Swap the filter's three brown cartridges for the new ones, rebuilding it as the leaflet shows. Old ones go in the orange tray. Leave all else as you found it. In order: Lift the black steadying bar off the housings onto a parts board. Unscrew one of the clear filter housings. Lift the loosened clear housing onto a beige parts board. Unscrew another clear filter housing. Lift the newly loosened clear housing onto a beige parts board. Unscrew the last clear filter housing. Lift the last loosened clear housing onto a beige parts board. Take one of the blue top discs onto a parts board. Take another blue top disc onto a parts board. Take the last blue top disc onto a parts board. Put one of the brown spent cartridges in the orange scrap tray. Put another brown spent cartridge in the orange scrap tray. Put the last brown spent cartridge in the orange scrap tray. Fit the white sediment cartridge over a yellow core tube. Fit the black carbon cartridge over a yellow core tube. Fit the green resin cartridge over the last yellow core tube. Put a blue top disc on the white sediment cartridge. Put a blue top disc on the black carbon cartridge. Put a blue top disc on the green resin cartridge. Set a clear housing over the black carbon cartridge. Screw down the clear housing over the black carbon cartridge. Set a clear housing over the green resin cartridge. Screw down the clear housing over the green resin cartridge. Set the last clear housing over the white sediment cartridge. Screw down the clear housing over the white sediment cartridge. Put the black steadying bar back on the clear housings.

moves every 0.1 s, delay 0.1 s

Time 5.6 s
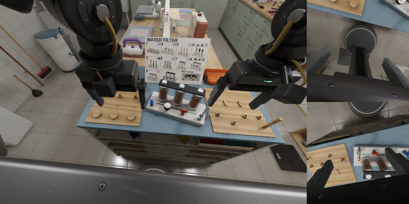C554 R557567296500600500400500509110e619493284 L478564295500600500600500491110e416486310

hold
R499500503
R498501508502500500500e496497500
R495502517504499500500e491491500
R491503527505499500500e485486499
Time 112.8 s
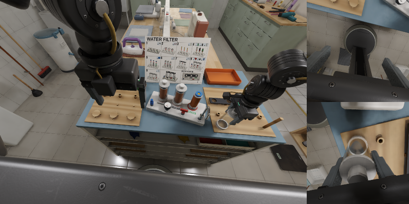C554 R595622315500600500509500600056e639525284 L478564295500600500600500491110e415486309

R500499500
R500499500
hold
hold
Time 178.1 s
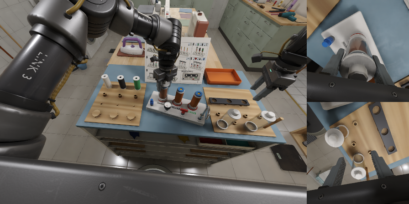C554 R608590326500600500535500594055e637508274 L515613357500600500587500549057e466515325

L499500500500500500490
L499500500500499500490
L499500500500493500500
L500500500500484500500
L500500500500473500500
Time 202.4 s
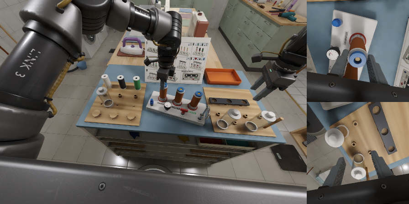C554 R608590326500600500535500594055e637508274 L514608357500600500534500594040e464513325

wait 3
L500501500
L500502500
L500503500
L500502500
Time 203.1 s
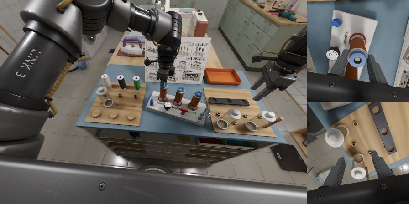C554 R608590326500600500535500594055e637508274 L514609357500600500534500594040e464514325

hold
L500501500500500500515
L500500499500500500507
hold
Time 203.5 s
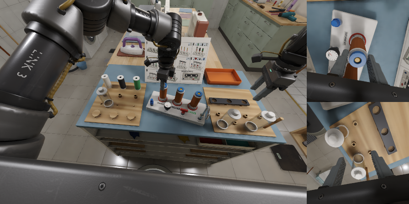C554 R608590326500600500535500594055e637508274 L514609357500600500534500594040e464514325

hold
hold
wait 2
L499498500
L500497500
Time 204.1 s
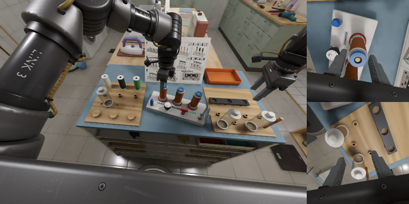C554 R608590326500600500535500594055e637508274 L514609357500600500534500594047e464514325

L500497500
hold
hold
hold
L499500500500500500460
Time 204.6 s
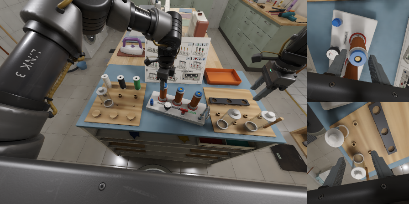C554 R608590326500600500535500594055e637508274 L514608357500600500534500594047e464513325

L499500500500500500460
L500500500500500500460
L500500500500500500490
L500500500500500500490
L500500500500500500490
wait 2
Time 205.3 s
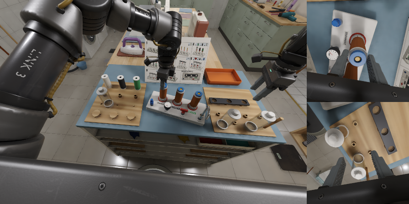C554 R608590326500600500535500594055e637508274 L514608357500600500534500594040e464514325

hold
hold
L500500500500500500514
L500500500500500500506
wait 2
L499499500
L499498499
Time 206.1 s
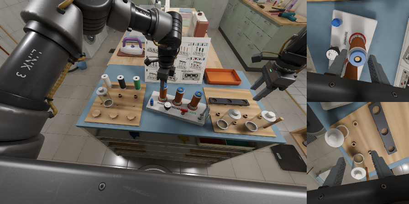C554 R608590326500600500535500594055e637508274 L514608357500600500534500594046e464514325

L499497499
hold
L500499500
L500500500500500500460
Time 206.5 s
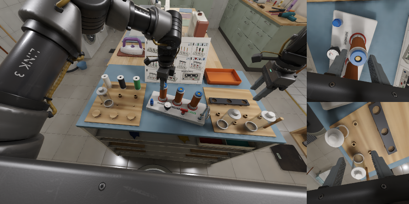C554 R608590326500600500535500594055e637508274 L514608357500600500534500594046e464513325

L500500500500500500460
L500500500500500500460
L500500500500500500468
hold
hold
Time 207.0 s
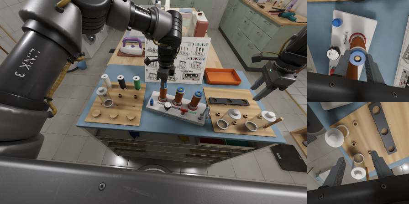C554 R608590326500600500535500594055e637508274 L514608357500600500534500594032e464513325

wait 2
L500499500
L500497500
L499494500
L499491500
L499488500
L498485499
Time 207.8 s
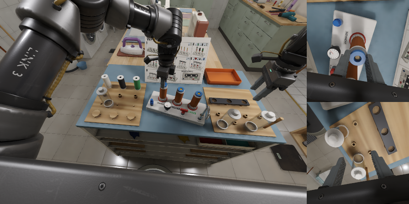C554 R608590326500600500535500594055e637508274 L514606357500600500534500594032e464512324

L491485498500499500500
L482488497500497500500
L469496496500496500500
L459503495500494500500
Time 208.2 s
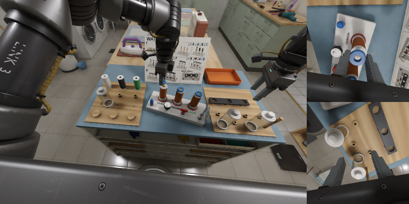C554 R608590326500600500535500594055e637508274 L511600357500600500533500595032e460508324

L450508494499493500500
L448510493499493500500
L447511493499493500500
L448512493500492500500
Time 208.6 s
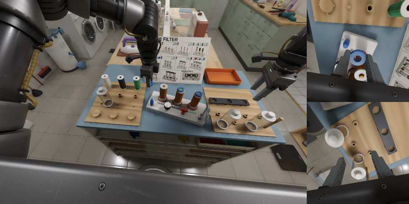C554 R608590326500600500535500594055e637508274 L493603355501600500524500597032e442506326

L450516492500493501500
L454521492500494501500
L459528492499495500500e462521505
L464535493499496500500e465528506
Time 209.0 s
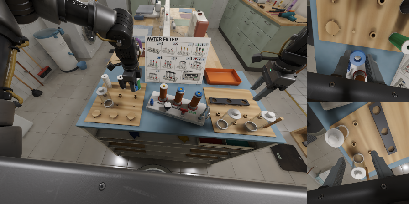C554 R609590326500600500535500594055e637508274 L473609352500600500515500599032e424509327

L471540494500497500500e472533508
L478541496e478538508
L486539497500499500500e486536508
L491537497
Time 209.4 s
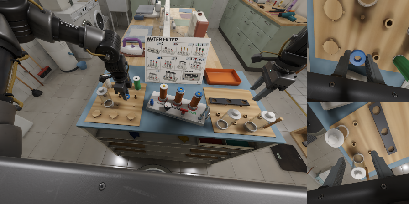C554 R609591326500600500535500594055e637508274 L461624350500600500511500599032e413522330

L497532499
L499527499
L500520500
L500512500
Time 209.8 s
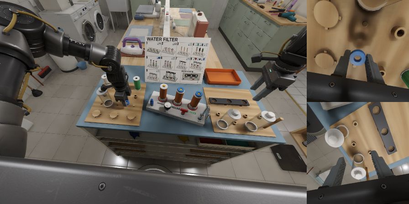C554 R608591326500600500535500594055e637508274 L459637349500600499510501599032e411532333

L500505500
hold
L500500500
hold
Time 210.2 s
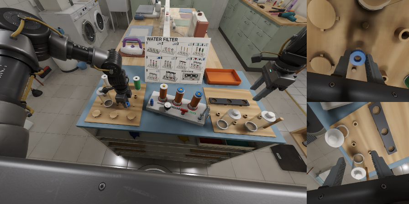C554 R608591326500600500535500594055e637508274 L459641350500600500510500599032e412535333

hold
L500501500
L500502500
L500502500
L500502500
L500502500
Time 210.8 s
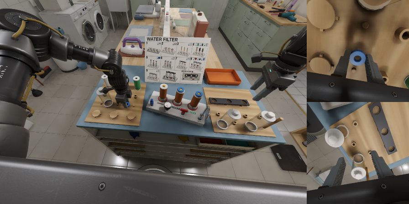C554 R608591326500600500535500594055e637508274 L459641350500600500510500599032e412535333

L500503500
hold
L500502500
L500502500
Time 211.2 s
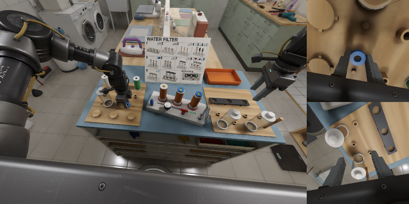C554 R608591326500600500535500594055e637508274 L459642350500600500510500599032e412536334

L500503500
L500503500
L500503500
L500500500
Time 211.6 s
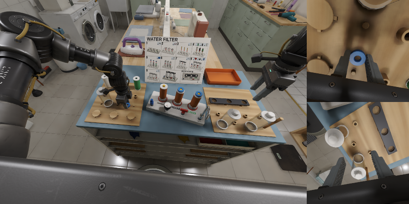C554 R608591326500600500535500594055e637508274 L459643350500600500510500599032e412537334

hold
hold
hold
hold
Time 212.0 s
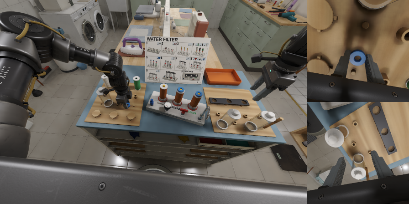C554 R608591326500600500535500594055e637508274 L459643350500600500510500599032e412537334

hold
L500500500500500500515
hold
hold
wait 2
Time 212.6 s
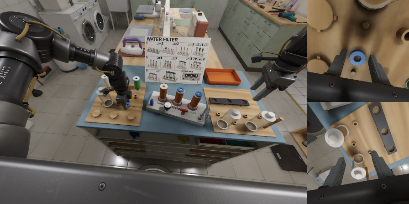C554 R608591326500600500535500594055e637508274 L459643350500600500510500599047e412537334

hold
R495500501 L499496499
R490501503500500500503 L499492499
R481502505 L500484500
R473503508500500500497 L500478500500499500503
R464505510 L499471502
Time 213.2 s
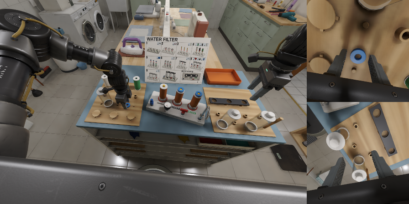C554 R605591328500600500535500594058e635507276 L459640350500600500510500599047e411535333

R460505511500500500493 L498467504500498500508
R457506512 L497464509500497500500
R457506513e472496527 L496463513500495500505
R457506513 L493463518500493501500
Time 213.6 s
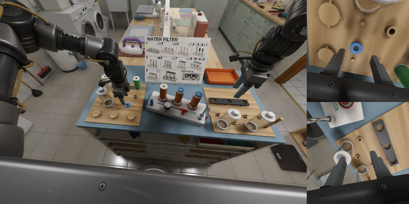C554 R590593332500600499535500594051e627506286 L458627351501600500508500600055e409526331

R457505513 L492462521500492501500
R457506512500499500503 L490463523500492500500
R459507511 L487467523500492500503
R463508510501500501497 L482477524500493500500
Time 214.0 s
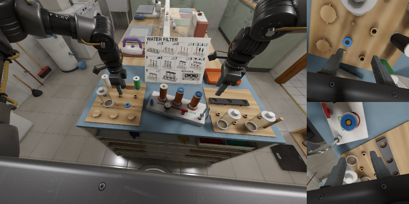C554 R573595337501600499535500594052e615506297 L455612359500600500497500600060e408518328

R469508509 L476486526500493500500
R478508507 L471495527500494500500e496499498
R485506505500500500500 L466501528501494501500
L465505527501495501500
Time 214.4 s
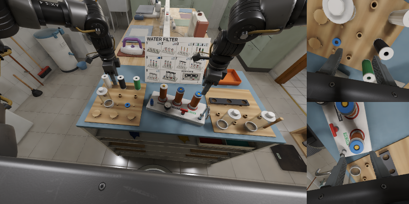C554 R560599341500600500535500594049e606508305 L447606369500600500488500599063e407515326

L464506527501495500503e493516504
L463506527500495500500e495518505
L463507527500495500500
L467506525500495500500
